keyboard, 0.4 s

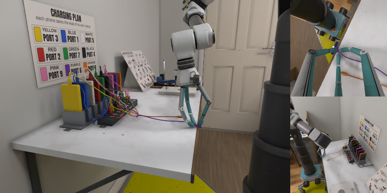R 178 271 651, 17 98 -7, -90 19 39, 18, tips 0 -16 200, 13 8 198, -13 7 201. Base. Camera 286, 0 25 97, 100 2 0

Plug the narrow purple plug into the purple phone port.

> x6 thumb 0 2 -2 middle 2 1 -2
